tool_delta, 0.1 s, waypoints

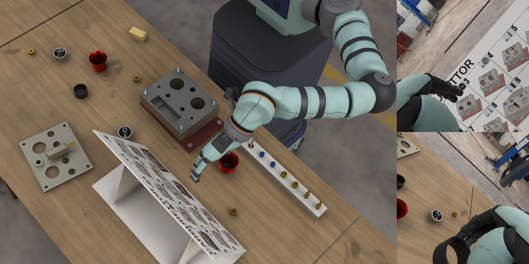R -216 1142 1153, 0 100 0, -91 0 -42, 34, tips 14 13 104, 18 60 105, 4 60 105. L 93 1052 533, 0 100 0, 76 0 65, 81, tips 13 10 103, 18 -89 104, 3 -90 105. Base. Camera 2143, 5 86 50, 100 -6 0

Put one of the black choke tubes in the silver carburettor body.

R501501501500500500486t499513498i500492498m500495499 L500500500 B500500500
